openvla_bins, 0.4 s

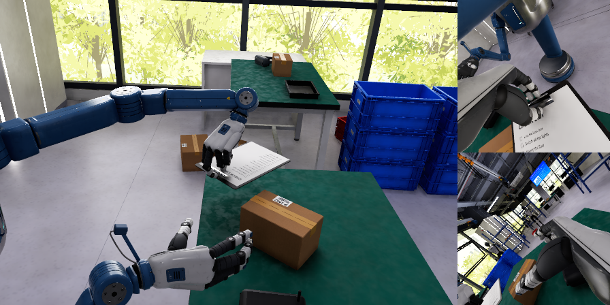R -31 195 939, 42 -33 84, 91 15 -40, 136, tips 21 -15 175, 30 148 177, 6 149 178, -18 150 173, -40 147 146. L -40 62 1396, -1 87 49, 71 -34 62, 29, tips 21 -41 176, 34 -89 179, 9 -93 178, -14 -61 80, -31 -59 72. Camera 938, 4 -88 -47

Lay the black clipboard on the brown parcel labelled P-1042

128 128 128 128 128 128 255 128 128 128 128 128 128 128 128 128 128 128 128 128 128 128 128 132 119 126 179 155 27 128 128 128 128 128 128 128 128 128 128 128 128 128 128 128
